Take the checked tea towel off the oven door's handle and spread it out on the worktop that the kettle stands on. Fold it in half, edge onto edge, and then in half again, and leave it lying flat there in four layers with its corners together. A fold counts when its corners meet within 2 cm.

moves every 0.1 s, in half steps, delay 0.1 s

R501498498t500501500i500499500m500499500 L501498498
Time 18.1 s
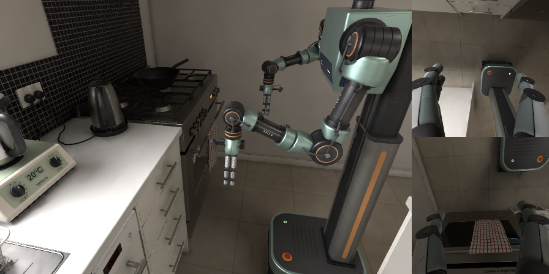C529 R586642595500600500478500403126t500425646i512574647m488574647e662564607 L522642444500600500522500597126t500575645i512426647m488426647e596608426

R484496516498494503500t500505500i500495500m500495500
R456494543493482507500t500506500i500495500m500495500
R437492561489476512500t500508500i500495500m500495500 L501500498
R431490562487474515500t500509503i500493502m500493502
R433484559488474518500t500501500i500497500m500497500
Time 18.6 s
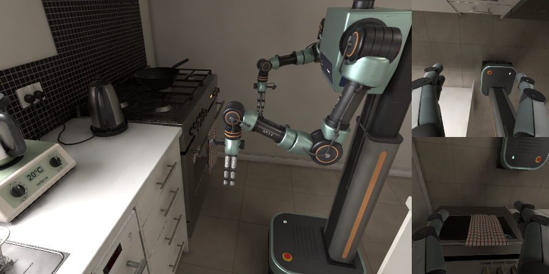C529 R574641606493599492493491401115t500435647i512566647m488566647e656568606 L522642444500600500522500597126t500575645i512426647m488426647e596608426

R437480549488474521500t500507499i500491499m500491499
R441476544490476522500t500506498i500492499m500492499
R441476540491478523500t500508499i500491499m500491499
R444474537490478525500t500507500i500489500m500489500
R446472533492478526500t500506500i500495500m500495500
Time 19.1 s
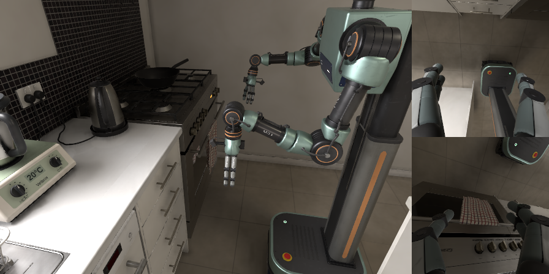C529 R557635618477595478517482403092t500444646i512553647m488553647e646572606 L522642443500600500522500597126t500575645i512426647m488426647e596608426

R448470530494478527500t500506500i500495500m500495500
R450470527495480528500t500507500i500495500m500495500
R451468525495482528500t500508500i500489500m500489500
R453466523497482529500t500508500i500495500m500495500
R454464522499484530500t500507500i500490500m500490500
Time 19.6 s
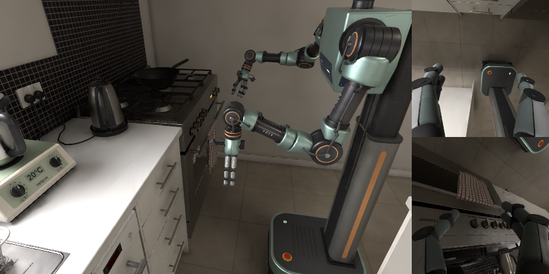C529 R543627625459585467540484410071t500455646i512543647m488543647e636574605 L522642444500600500522500597126t500575645i512426647m488426647e596608426

R456464518499484530500t500506500i500494500m500494500
R457464517500484529500t500507500i500495500m500495500
R457462517501486530500t500504500i500495500m500495500
R468470512500490524500t500505500i500495500m500495500
R487484505t500502500i500498500m500498500
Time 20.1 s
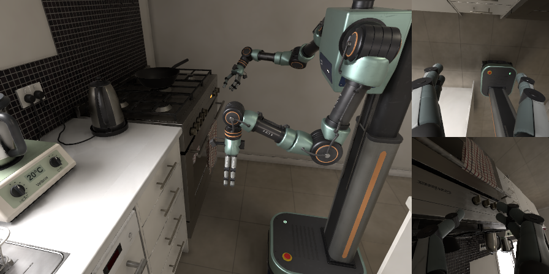C529 R531619630444572460554495416054t500463646i512535647m488535647e627573605 L522642444500600500522500597126t500575645i512426647m488426647e596608426

R498494499t500511498i500492499m500492499
Rt500503500i500498500m500498500
R502498497502500501500t500508499i500493499m500493499
Rt500497500i500501500m500501500
Rt500497500i500502500m500502500
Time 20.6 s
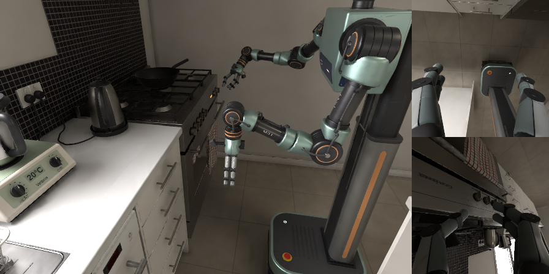C529 R531618630443572460554497416041t500471645i512529646m488529646e627573605 L522642443500600500522500597126t500575645i512426647m488426647e596608426

R502502497 L501504498
R504512498e498516499 L501514498e497514501
R502524497e497528501 L501524498e497528501
R501532498e497538501 L501532498e497538501
R501538498e496542499 L501540498e500542500
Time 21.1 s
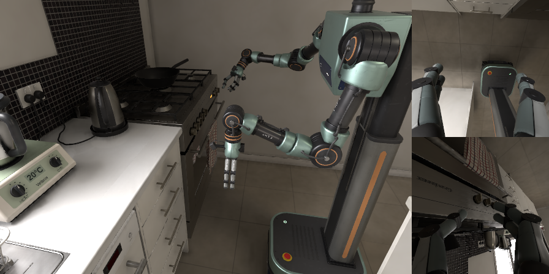C529 R531623630443572460554497416047t500467645i512531646m488531646e627578605 L522647444500600500522500597126t500575645i512426647m488426647e596612426

R501548498e495546497 L501550498e501544498
R502550497e493548495 L501552498e503544499
R502542497e497544498 L501544498e500542500
R502540497e497544498 L502542497e500542500
R501540498e496544499 L502542497e500542500
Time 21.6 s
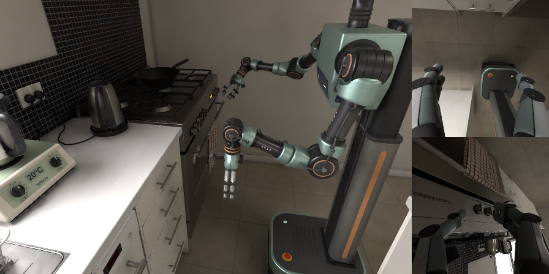C529 R531636630443572460554496416047t500467645i512531646m488531646e627590605 L522660444500600500522500597126t500575645i512426647m488426647e596624426

R501538498e496544499 L501540498e498542499
R501538498e496542499 L501540498e497542501
R502536497e497542501 L501538498e497542501
R502540497e498544499 L501540498e499542502
R501538498e497542501 L501540498e497542501
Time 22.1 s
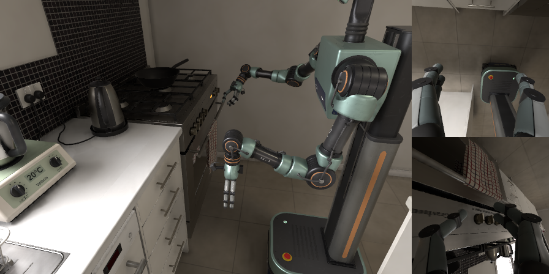C529 R531647630443572460554497416047t500467645i512531646m488531646e627601605 L522671443500600500522500597126t500575645i512426647m488426647e596635426

R501540498e496544499 L501542498e499542502
R501540498e496544499 L501542498e500542500
R502540497e498544499 L501540498e497542501
R502538497e498542499 L501540498e497542501
R501538498e497542501 L501540498e497542501
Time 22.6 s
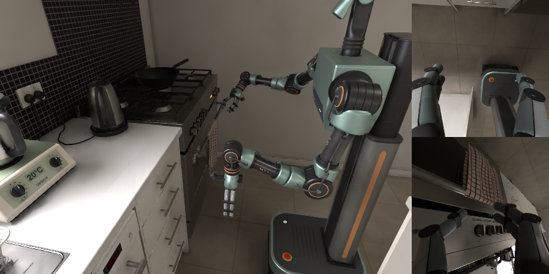C529 R531659630443572460554497416047t500467645i512531646m488531646e627613605 L522682443500600500522500597126t500575645i512426647m488426647e596646426

R501542498e496544499 L501544498e500544500
R501538498e497542501 L501540498e497542501
R501538498e498542499 L501538498e497542501
R502538497e498544499 L501540498e497542501
R502540497e498544499 L501542498e500542500
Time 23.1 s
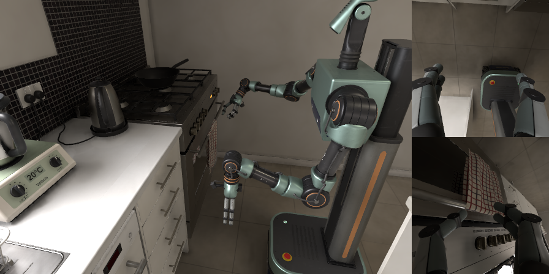C529 R531670630443572460554496416047t500467645i512531646m488531646e627624605 L522694443500600500522500597126t500575645i512426647m488426647e596658426

R501538498e497542501 L501540498e499542502
R501532498e497542501 L501534498e497542501
R501522498e501534503 L501524498e494538501
R503512499e499522502 L501514498e497524501
R501504498 L501506498
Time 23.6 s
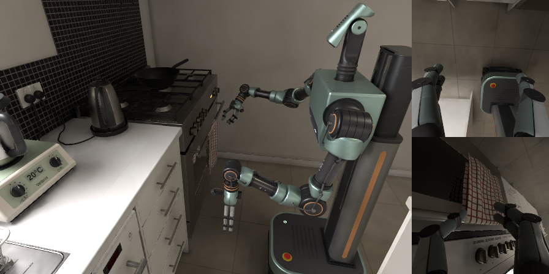C529 R531678630443572460554496416047t500467645i512531646m488531646e627633605 L522702443500600500522500597126t500575645i512426647m488426647e596668426

R501498498
hold
hold
hold
R502500497 L501502498
R502508497e498510499 L501510498e500510500
